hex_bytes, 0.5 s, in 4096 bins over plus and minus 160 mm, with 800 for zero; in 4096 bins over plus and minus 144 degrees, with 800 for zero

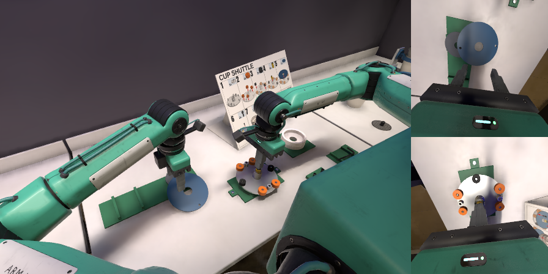R 172 523 496, 0 100 0, -54 0 84, 0. L -83 499 416, 0 100 0, 51 0 -86, 56. Base. Camera 1471, 0 64 77, 100 0 0

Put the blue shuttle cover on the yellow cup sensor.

97D8C87237CE8217DA99075885C85083F8177D39B7800800800
